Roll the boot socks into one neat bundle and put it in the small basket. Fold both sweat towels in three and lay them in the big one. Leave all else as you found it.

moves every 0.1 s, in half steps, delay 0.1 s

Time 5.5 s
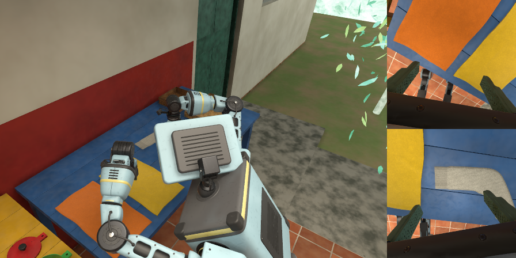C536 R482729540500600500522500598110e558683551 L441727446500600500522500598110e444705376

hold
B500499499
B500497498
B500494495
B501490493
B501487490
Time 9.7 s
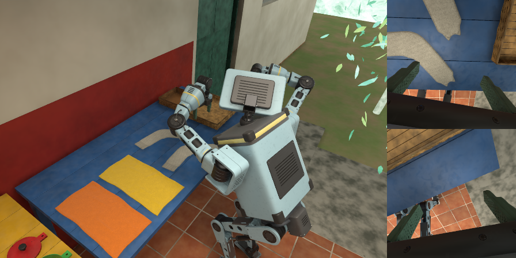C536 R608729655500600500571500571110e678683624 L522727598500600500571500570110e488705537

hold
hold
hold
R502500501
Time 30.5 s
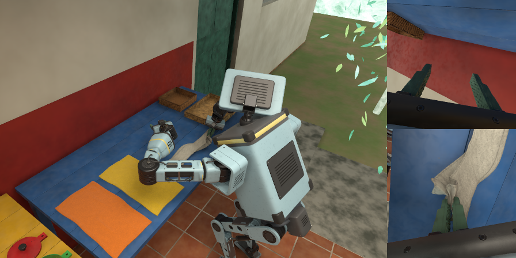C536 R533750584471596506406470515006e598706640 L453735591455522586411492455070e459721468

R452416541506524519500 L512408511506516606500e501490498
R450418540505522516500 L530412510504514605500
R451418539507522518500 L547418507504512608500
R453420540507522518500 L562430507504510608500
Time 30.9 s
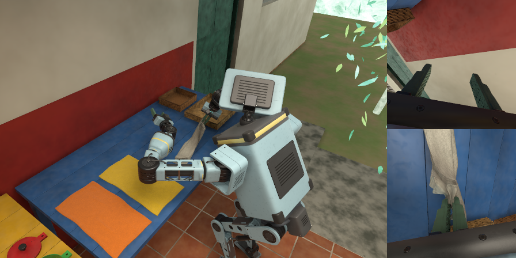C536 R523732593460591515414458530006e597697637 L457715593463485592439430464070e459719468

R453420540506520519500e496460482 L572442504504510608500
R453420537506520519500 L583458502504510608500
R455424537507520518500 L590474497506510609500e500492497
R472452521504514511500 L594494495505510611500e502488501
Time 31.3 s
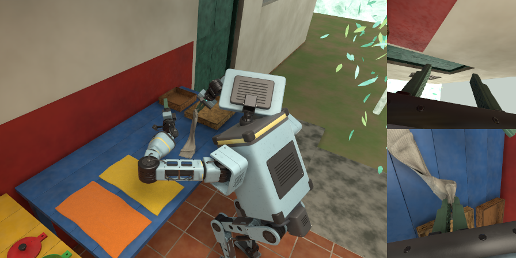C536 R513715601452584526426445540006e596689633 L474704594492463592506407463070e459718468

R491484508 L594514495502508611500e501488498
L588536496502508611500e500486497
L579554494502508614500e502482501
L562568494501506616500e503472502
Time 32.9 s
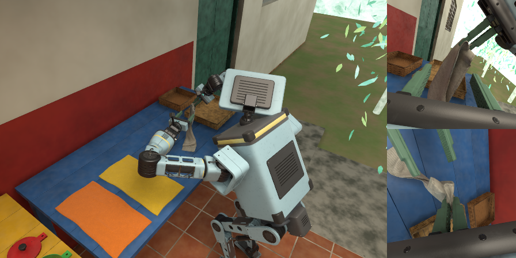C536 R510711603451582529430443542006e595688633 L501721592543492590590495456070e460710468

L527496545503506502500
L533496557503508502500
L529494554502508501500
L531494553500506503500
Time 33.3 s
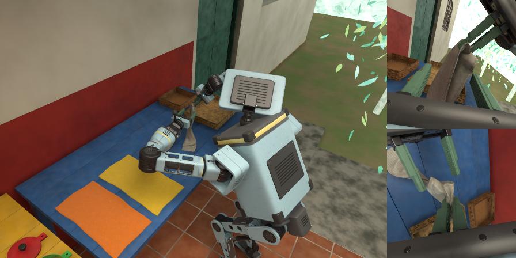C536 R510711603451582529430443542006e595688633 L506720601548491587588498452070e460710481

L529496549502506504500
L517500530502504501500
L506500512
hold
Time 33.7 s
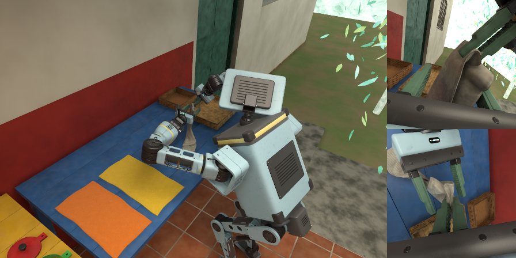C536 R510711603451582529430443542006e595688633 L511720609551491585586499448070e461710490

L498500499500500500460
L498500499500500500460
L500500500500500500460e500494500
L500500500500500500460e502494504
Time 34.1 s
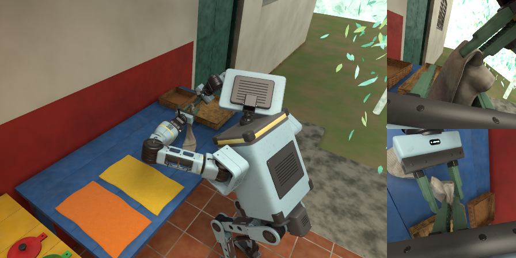C536 R510711603451582529430443542006e595688633 L511720609551491585586499449040e461709490

L500500500500500500467
hold
hold
hold
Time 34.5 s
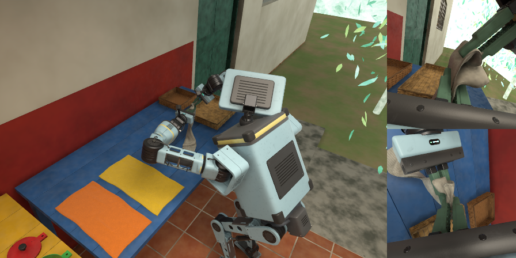C536 R510711603451582529430443542006e595688633 L511720609551490585586499448004e461709490

hold
hold
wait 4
R501500498500500500529
hold
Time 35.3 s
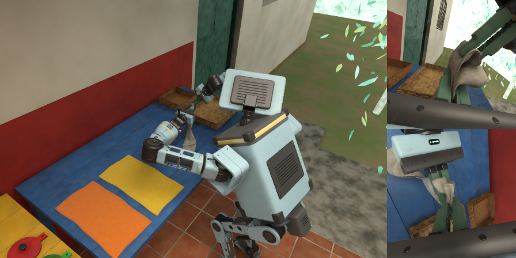C536 R510711603451582529430443542008e595688633 L511720609551491585586499448004e461709490

R500500500
hold
R500500503
R510500517
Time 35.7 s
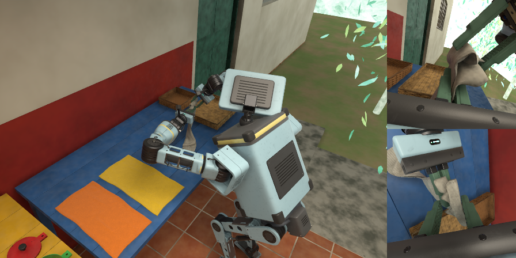C536 R510711603451582529430443542035e595688633 L511720609551491585586499449004e461709490

R523498540
R531496553
R532496554 L502498501500500497500
R530496547496502499500 L500498500484500468500
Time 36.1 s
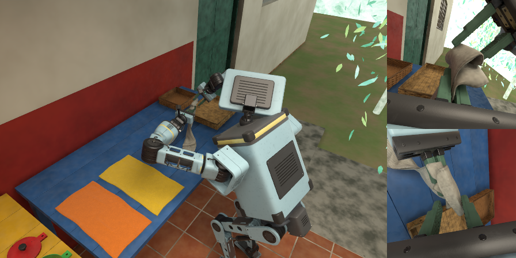C536 R515710612451582529430442542035e603691638 L511720609551491585586499449004e461709490

R527496545491504498506 L500498500464500428500
R523496537480510497500 L501496498453502405500e498508496
R518496526467514498505 L501498498450504400500
R512494517460518497500e514510508 L500496500452504400500
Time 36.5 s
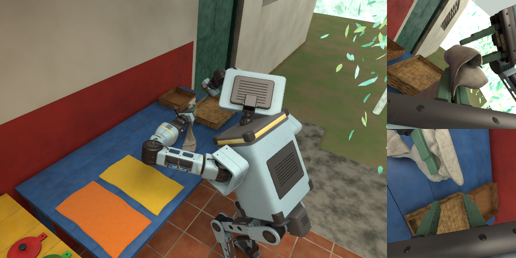C536 R521710620453585522431449552046e610694641 L511719609546488588570443456004e460711489

R507494510454520495506e508510506 L500498500452502400500
R505494506451522496500e505516506 L498496499455502399500
R507496508448522496505e507518508 L501496498455502399500
R508494509448522496500 L500498500457502401500
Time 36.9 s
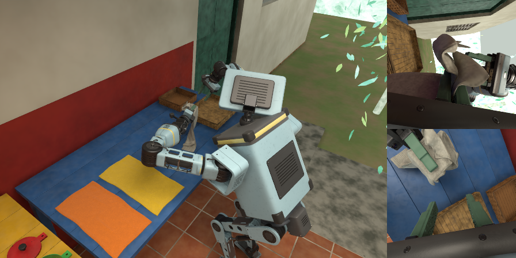C536 R522708622457590498440473575057e611697642 L511719609539488592507401484004e460714488

R508494509451522496506 L500496500460502400500
R507494508451522496500 L500498500459500397500
R507494508451522496505 L500498500458500399500
R507494508448522496500 L500496500460500400500
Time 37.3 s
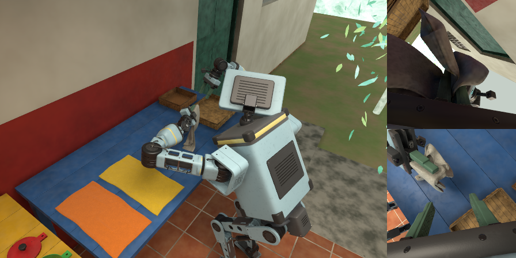C536 R524707624457586472454506588068e613702644 L511718609531491595437424514004e460713488

R507494508448522496506 L500496500462500400514
R505494506451522496500 L499498502462498400503
R507494508451522496505 L499498502462498400508
R507494508450522497500e530532510 L502496501465498399500
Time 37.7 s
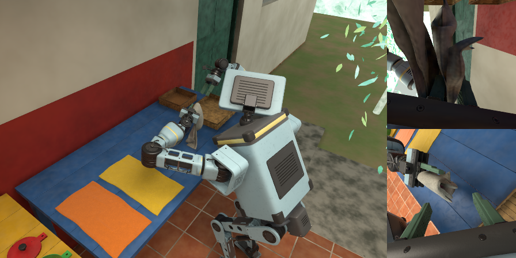C536 R525706626452572449469541586079e617709646 L511717609526498596404493526006e460714488

R507494508450522497506 L500496500465496399522
R507494508448522496500 L500498500462496400500
R508494506448522496505 L500496500462496400500
R508494506451520496500 L501496498465496399500
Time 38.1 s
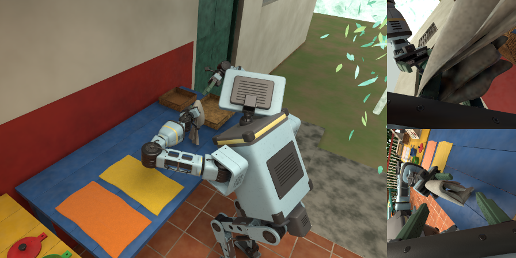C536 R527704627444550434484572568090e624717648 L511716609525505597427567515031e460714488

R505494506451520496500 L501498498466494402500
R504496505467514498500 L500500500475496434500e500498500
R502498504486506499500 L500500500490498473500
hold
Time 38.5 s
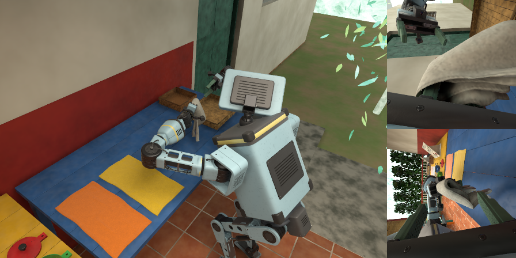C536 R528703629437532430493588546090e629722648 L511716609526511596476597496031e460715488

hold
hold
hold
hold
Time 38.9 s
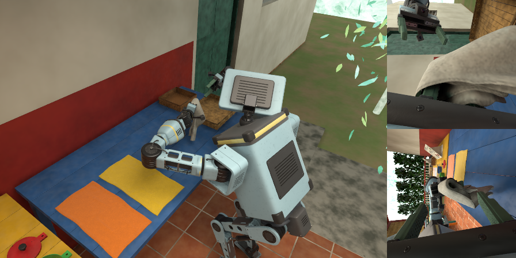C536 R528703629437531429493589546090e629722648 L511716609526510596477597496031e460715488

hold
hold
hold
hold
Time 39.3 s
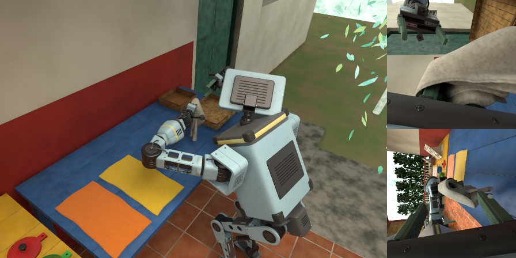C536 R528703629437531429493589546090e629722648 L511716609526510596477597496031e460715488

R496506495499500502505 L500498500484498458500
R493510492498498503504 L500496500468494416500
R490512493496498502500 L500496500462492400500e500502503
R489510494496498502500 L500498500462492400500
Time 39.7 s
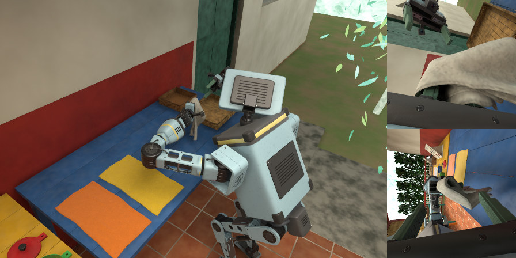C536 R527705628437530429491589545094e628724648 L511715609528514595516597481031e460716488

R489510494496498502500 L500498500462490400500
R492510494495498504503 L500496500461490399500e501512506
R494510495 L502498501461490399500
R492510494496500502505 L502498501460490400500
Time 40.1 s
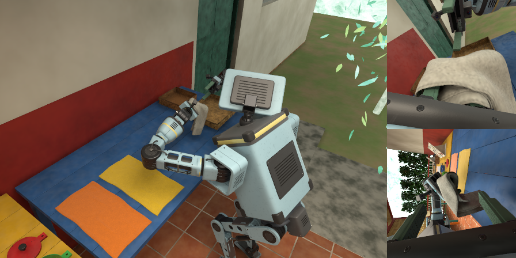C536 R525707626437526427489590542094e627726648 L511715609534518592578550462031e460719489

R490510493496498502500 L500498500458488399500
R492510494496498505507 L500496500458488399500e500516503
R492510494496498505500 L500498500455488399500
R492510494496498502500 L500496500455488399500
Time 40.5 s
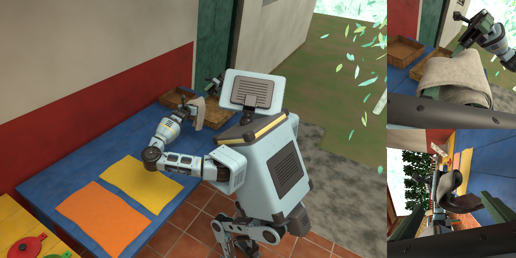C536 R523709625437523425486591539101e626729648 L511714609540519590590471466031e460723491

R489510494496498502500 L500498500454486401500e500510503
R489510494496500502504 L500498500454486401500
R492510494496500502500 L500496500452486400500e500500500
R492508494496498502500 L500496500451486401500
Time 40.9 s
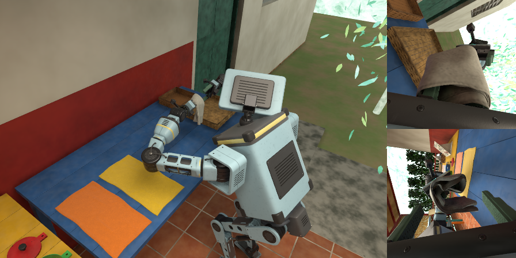C536 R521711624438520424485592536105e624731648 L511714609545518587545411495031e460725491

R492510494496498502500 L500496500450486403500
R492510494495498504503 L500498500448488402500
R492508494496498505500 L500496500448488402500e500492500
R492508494498498503500 L500496500448488402500
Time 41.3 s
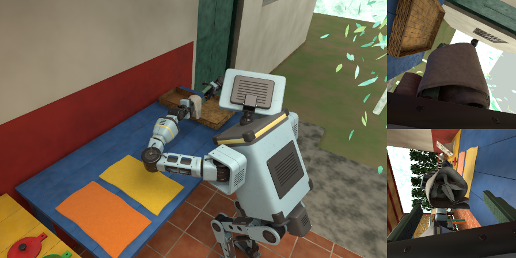C536 R520713622439516423482593533108e622734647 L511713609550517585473409533031e460724491

R492510494496498502500 L500496500447488403500
R492510494496498502500 L500498500450490410500
L500498500469494444500
R498502499 L500500500488498479500
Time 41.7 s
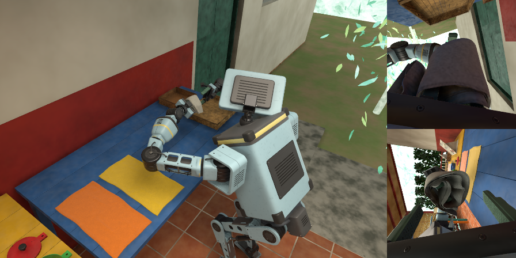C536 R518715621439513421480593531108e621736646 L511712609553513584425462554031e460723491

hold
hold
hold
hold
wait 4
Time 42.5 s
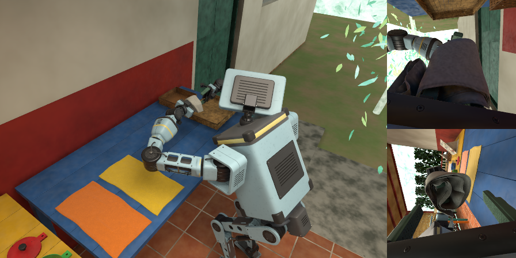C536 R518715621439513421480593531108e621736646 L511712609553513584423466554031e460723491

R488502483
R472504467
R467506458
R467506458
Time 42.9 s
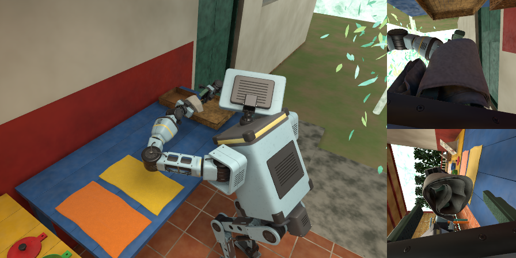C536 R513716615440513421480593531108e617736646 L511712609553513584423466554031e460723491

R468506459
R469506457
R469506457e476500495
R473504460500500500482e478496496 L500500500500500500504
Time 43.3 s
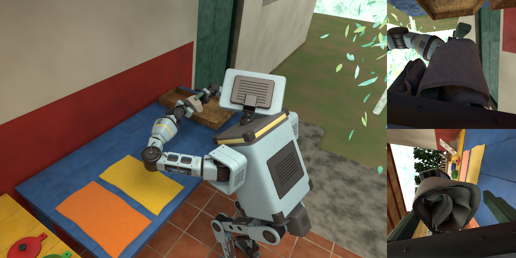C536 R506717606440513421480593531108e612737644 L511712609553513584423466554031e460723491

R486496475
R500488490500500500465
R506486499 L500500500500500500497
R506488499500500500490
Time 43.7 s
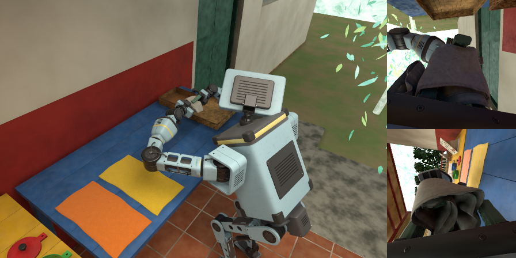C536 R505715603440513421480593530069e610736644 L511712609553513584423466554032e460723491

R504490501500500500490 L500498500500498500504
R506488499500500500490 L500498500500498500505
R506488499500500500490
R504490498500500500490
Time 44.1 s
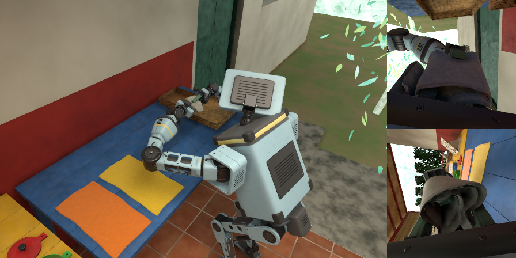C536 R506713603439512421480593530049e611735645 L511712609553513584423466554036e460722491

R501494498500500500490
R501496498500500500490
R500498500500500500490
R500500500500500500490
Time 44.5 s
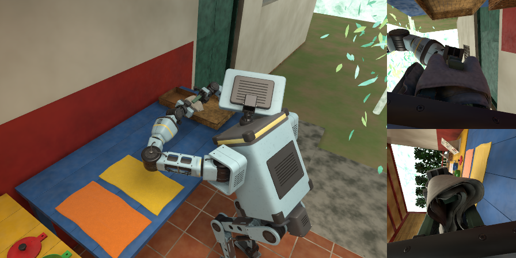C536 R506712602439512421480593530031e611735645 L511712609552513584423466553036e460722491

R500500500502500501490
R500500500502500501490
R500502500502500501490
R500502500503500500490
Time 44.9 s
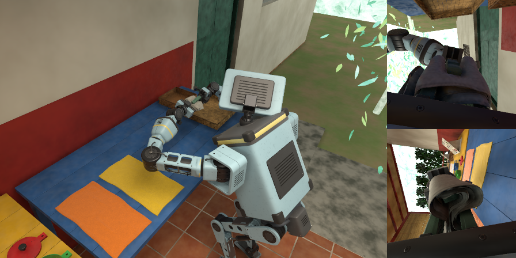C536 R506712602439511421480594529021e611735645 L511712609552512584423465553038e460723491

R499502502504500501490
R499502502504500501490
R499502502504500501490 L501500498497502498500
R499502502504500501491
